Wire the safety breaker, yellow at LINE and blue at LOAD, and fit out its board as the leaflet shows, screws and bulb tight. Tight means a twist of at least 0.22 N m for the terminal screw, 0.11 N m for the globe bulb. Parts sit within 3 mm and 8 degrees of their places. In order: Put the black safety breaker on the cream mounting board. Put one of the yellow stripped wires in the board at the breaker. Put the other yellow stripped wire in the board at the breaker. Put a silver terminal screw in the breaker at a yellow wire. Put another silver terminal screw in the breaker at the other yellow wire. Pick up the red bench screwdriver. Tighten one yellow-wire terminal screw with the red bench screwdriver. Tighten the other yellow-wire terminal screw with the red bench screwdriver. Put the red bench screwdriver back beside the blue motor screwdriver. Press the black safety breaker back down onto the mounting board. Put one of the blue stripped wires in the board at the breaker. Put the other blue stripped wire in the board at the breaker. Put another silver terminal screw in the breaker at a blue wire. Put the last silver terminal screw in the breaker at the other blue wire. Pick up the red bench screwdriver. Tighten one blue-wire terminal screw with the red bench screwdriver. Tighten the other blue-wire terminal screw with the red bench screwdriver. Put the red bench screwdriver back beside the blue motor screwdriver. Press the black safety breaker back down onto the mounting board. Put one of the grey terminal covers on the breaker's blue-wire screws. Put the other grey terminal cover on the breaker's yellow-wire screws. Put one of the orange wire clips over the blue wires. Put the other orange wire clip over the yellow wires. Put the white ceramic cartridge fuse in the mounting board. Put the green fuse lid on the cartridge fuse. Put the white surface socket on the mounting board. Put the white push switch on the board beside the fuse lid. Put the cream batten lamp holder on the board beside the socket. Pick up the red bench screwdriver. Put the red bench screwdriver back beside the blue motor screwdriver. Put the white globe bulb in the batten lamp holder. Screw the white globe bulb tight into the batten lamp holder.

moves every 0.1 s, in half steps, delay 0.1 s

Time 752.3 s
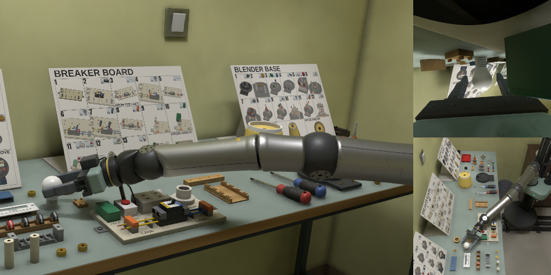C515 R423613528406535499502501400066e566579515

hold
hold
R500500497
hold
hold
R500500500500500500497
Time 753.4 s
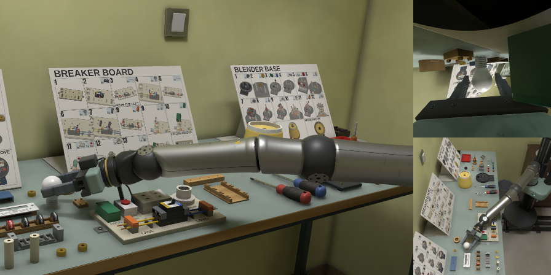C515 R422613528406535499502501400057e566580516

R500500500500500500497
hold
R500500500500500500497
hold
R500500500500500500497
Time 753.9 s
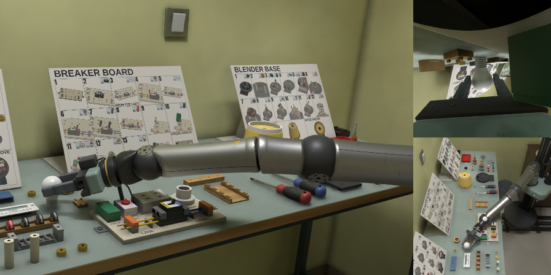C515 R422613528406535499502501400051e566580516

hold
R500500500500500500497
hold
R500500500500500500497
hold
R500500500500500500497
hold
R500500500500500500497
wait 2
R503492500
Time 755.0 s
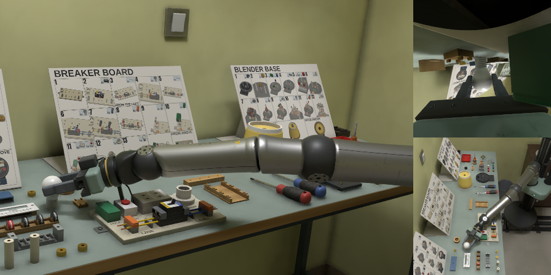C515 R422613528406535499502501400043e566580516

R504484498
R506480499
R506480502
R507480500
R508480499
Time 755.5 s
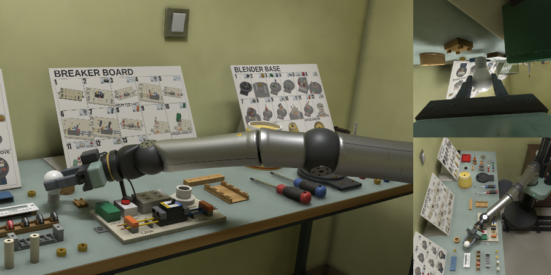C515 R423610528406535499502501400043e566575513

R524478505
R542472515
R551466516
R549466515
R547468514
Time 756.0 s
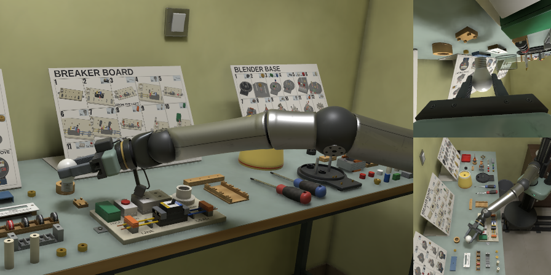C515 R432602530406535498502501400043e570561504

R550470513
R563480516501498498500
R576488516501494498500
R580496514500494500500
R583498513498494499500
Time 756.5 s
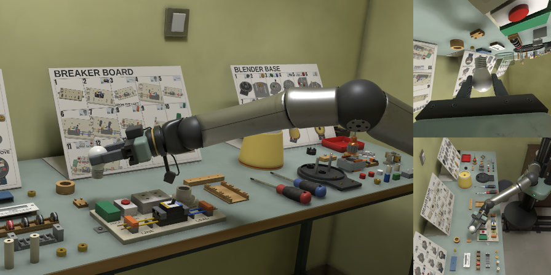C515 R448596534406535497504502400043e577545495

R584498512498494499500
R583496513500494500500
R580498511501494498500
R579498513501494498500
R566502513
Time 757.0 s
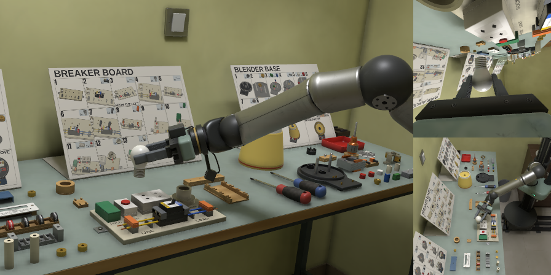C515 R469595538407535492509501400043e586533490

R551510512
R545512514
R545510517
R546510515
R546510513
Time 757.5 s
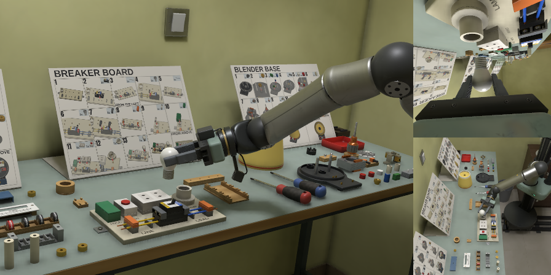C515 R487596542407535491511502401043e590527490

R531508509
R516508505
R508510503
R508510503
hold
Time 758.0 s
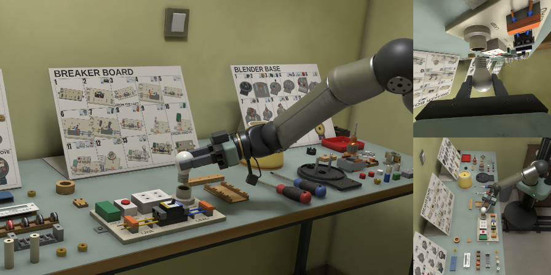C515 R494598544407535491511501401043e591526490

hold
R500500500
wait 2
R500504500
R502506501
R502508501
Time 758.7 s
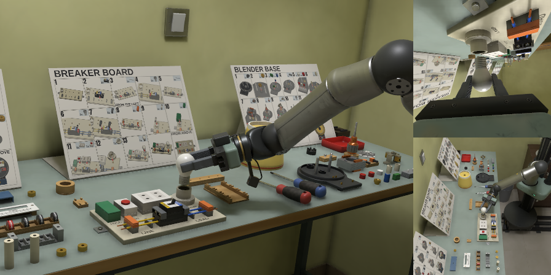C515 R495600545407535491511502401043e590527490

R502508501
hold
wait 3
R497502500
R497504500
R500504500
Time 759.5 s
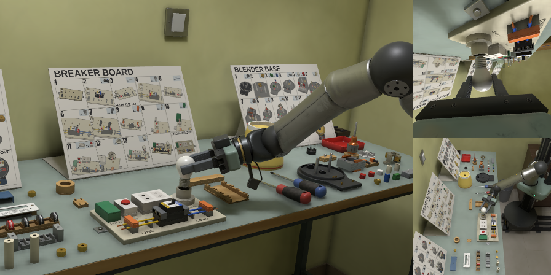C515 R495601545407535491511502401043e589528490

R501504498
R500504500
R500504500
R500504500
R500504500
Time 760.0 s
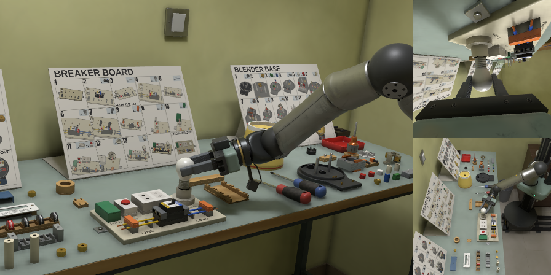C515 R495602545407535491511501401043e589528490

R499502502
R499502502
R500504500
R500504500
R500506500
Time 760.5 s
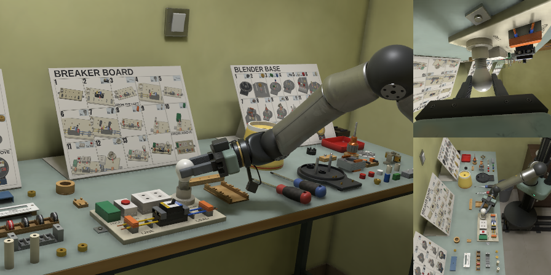C515 R495603545407535491511501401043e588529490

hold
R500502500
R500504500
R500504500
R501504498
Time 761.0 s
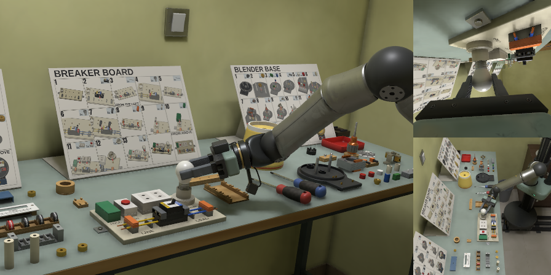C515 R495604545407535491511501401043e588530490

R500500500
hold
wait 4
R500500500500500500525
hold
hold
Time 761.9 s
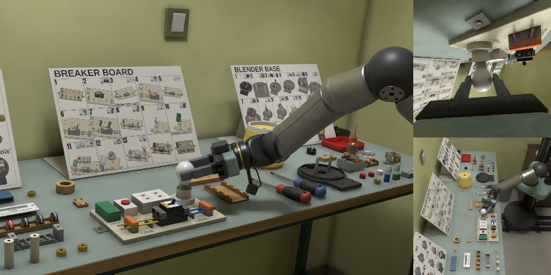C515 R495604545407535491511501401048e588530490

hold
R500500500499500494500
R500500500500500487500
R501500498502500481500
R501502498501500478500
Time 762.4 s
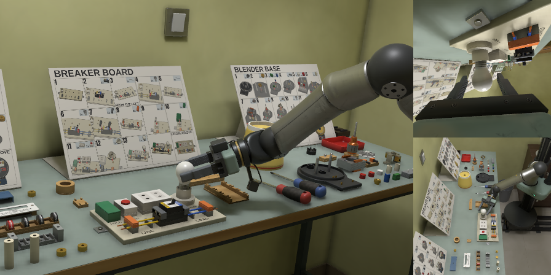C515 R495604545409541491511501401068e589528491

R501502498501500478500
R500502500501500478500
R501504498503500477500
R502502501504500475500
R502502501502500474500
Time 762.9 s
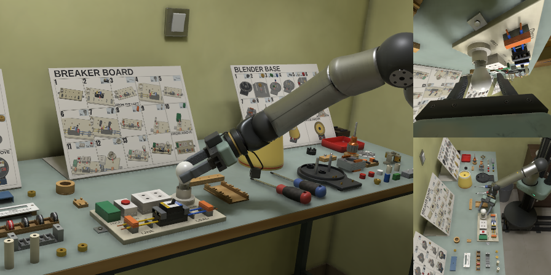C515 R495605545420560491511501401068e592523492

R502504501502500474500
R501504498502500474500
R501502498502500474500
R503502500504500475500
R503502500504500475500
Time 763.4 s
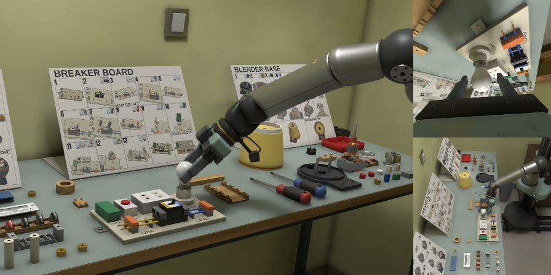C515 R495605545437577493511500401068e593522494

R503502500503500477500
R502504501503500477500
R502502501503500477500
R502502501503500477500
R503500502501500478500
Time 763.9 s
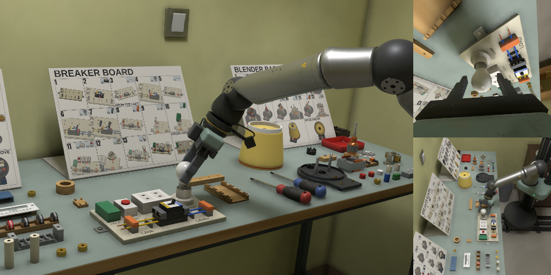C515 R496606545454589496511501401068e590527492

R503502500501500478500
R503502500503500477500
R503502500503500477500
R503502500501500478500
R503502500501500478500
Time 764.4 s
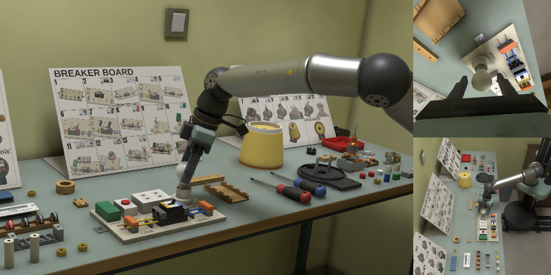C515 R497606545476597498511501401068e584533493

R502502501503500477500
R503502500503500477500
R504502501503500477500
R503500500501500478500
R502500501501500483500
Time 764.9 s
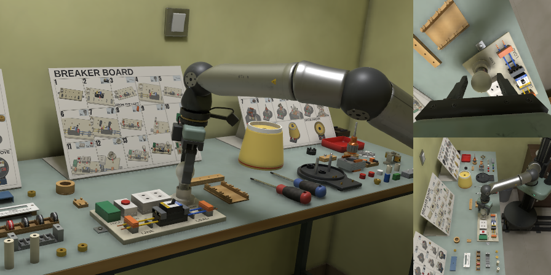C515 R498606545498600500511501401068e578541498

R502500501502500491500
hold
hold
hold
R498500499498500499487
hold
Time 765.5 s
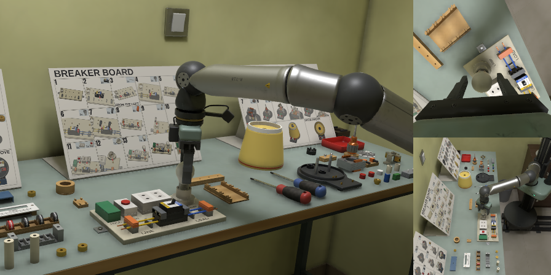C515 R498606545504600501511501401068e576544500

hold
hold
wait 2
R502500501500500500496
hold
R500500500502500501496
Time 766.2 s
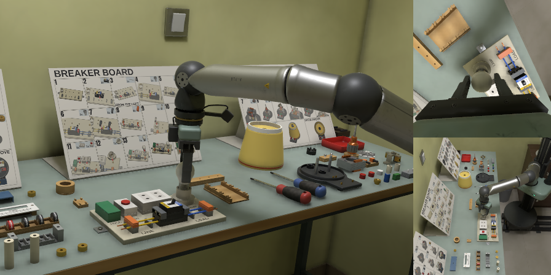C515 R498606545504600501511500401052e576544501

hold
R500500500500500500496
hold
R500500500500500500496
hold
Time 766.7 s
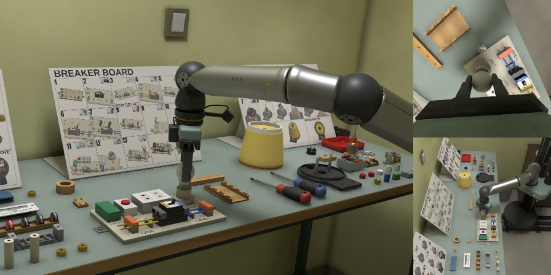C515 R498606545504600501511501401044e576544501

R500500500500500500496
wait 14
R500500500500504500500
R500500500500518500500
R500500500500528500500
R500500500500530500500
R500500500500530500500
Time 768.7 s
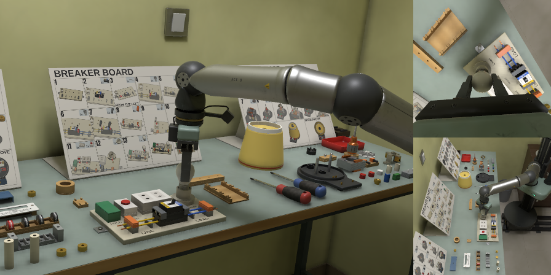C515 R498606545504600501502501400043e576545500

R500500500500530500500
R500500500500530500500
R500500500500530500500
R500500500500530500500
R500500500500530500500
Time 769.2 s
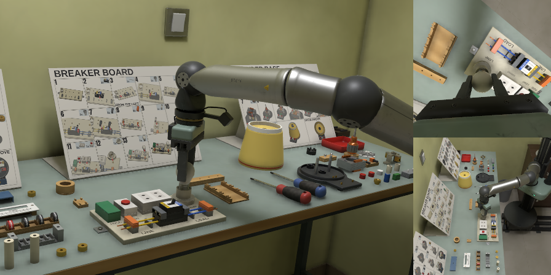C515 R498606545504600499471500404043e576546500

R500500500500530500500
R500500500500530500500
R500500500500530500500
R500500500500530500500
R500500500500530500500
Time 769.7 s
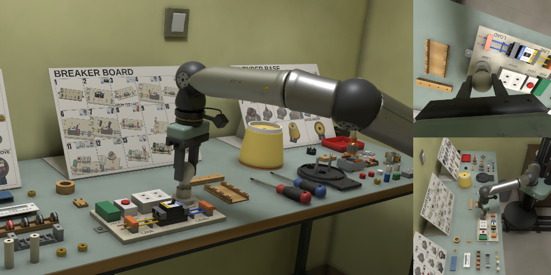C515 R498606545504600498445501417043e575547499

R500500500500530500500
R500500500500530500500
R500500500500530500500
R500500500500524500500
R500500500500512500500
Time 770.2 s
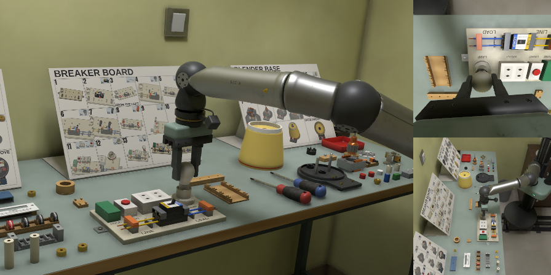C515 R498606545503600497425501434043e575548499

hold
hold
R500500500500514500500
R500500500500546500500
R500500500500570500500
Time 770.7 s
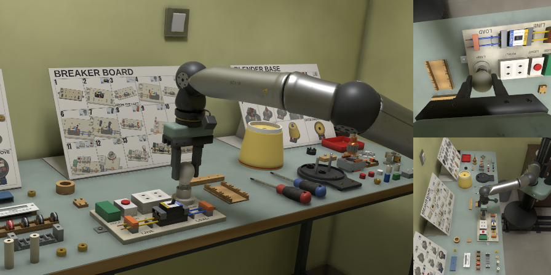C515 R498606544503600497419501442043e575548498

R500500500500578500500
R500500500501580498500
R500500500501578498500
R500500500500578500500
R500500500500580500500
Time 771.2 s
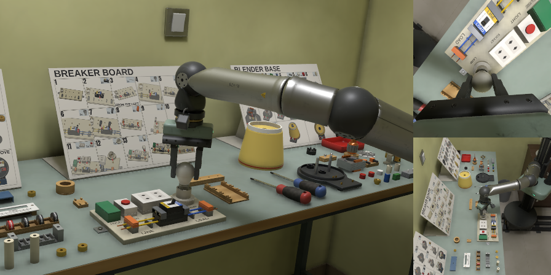C515 R498607544501600496400501505043e574551497

R500500500500580500500
R500500500500578500500
R500500500500578500500
R500500500498578499500
R500500500498580499500
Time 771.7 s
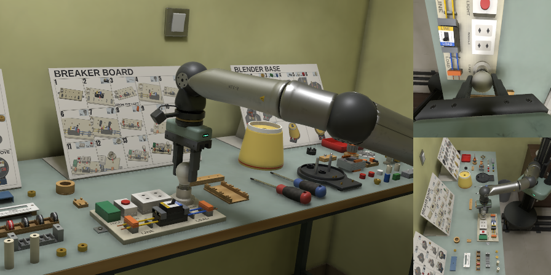C515 R497607544497600497436501577043e573553496

R500500500500580500500
R501500498501578498500
R501500498500564500500
R500500500500532500500
hold
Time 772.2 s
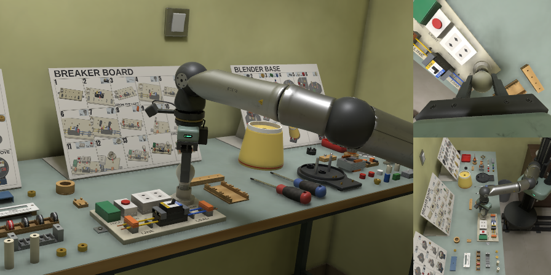C515 R496607544497600500502500600043e573555496

hold
R500500500500500500522
hold
hold
hold
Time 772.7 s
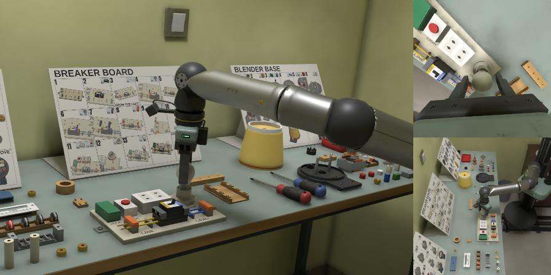C515 R496607544497600500506500600065e573556496

hold
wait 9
R500500500500488500500
R500500500500464500500
R500500500500446500500
R500500500500440500500
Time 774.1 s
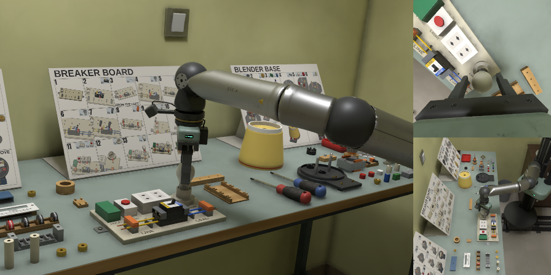C515 R496607544497600499488500599065e573555496

R502500501500440500500
R500500500500440500500
R500500500500440500500
R500500500500440500500
R500500500500440500500
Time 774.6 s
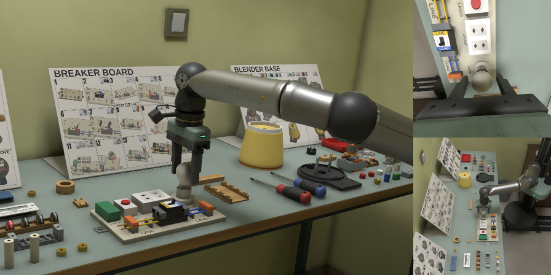C515 R497607544498600498435500576065e574553496

R500500500500440500500
R500500500500440500500
R500500500500440500500
R500498500499438502500
R501500498499438502500
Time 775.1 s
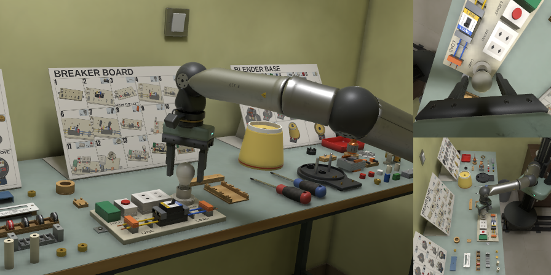C515 R497607544499600497404500528065e574550497

R501500498500440500500
R500500500500440500500
R499498502500440500500
R500500500500440500500
R500502500500440500500
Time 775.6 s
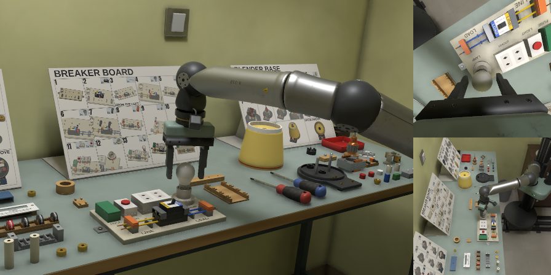C515 R498607544501600496403500476065e575548499

R500500500500440500500
R500500500500440500500
R500500500499440502500
R500500500499440502500
R500498500500440500500
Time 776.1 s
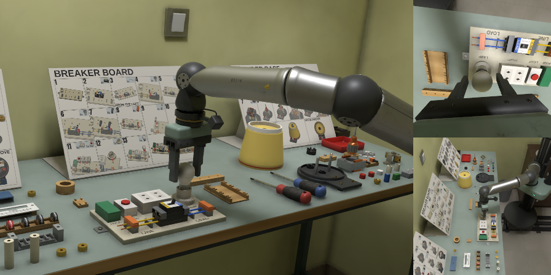C515 R498607545503600497436499423065e576545500

R500500497500440500500
R500500500500440500500
R500500500500440500500
R500500500500452500500
R500500500500476500500
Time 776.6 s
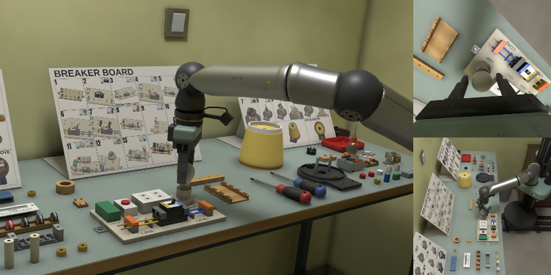C515 R498607545504600499488500401065e576543502

hold
hold
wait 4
R500500500500500500496
hold
R500500500500500500496
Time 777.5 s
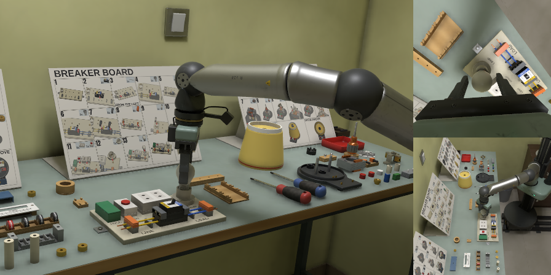C515 R498607545504600499494500400065e576543503

hold
R500500500500500500496
hold
R500500500500500500496
hold
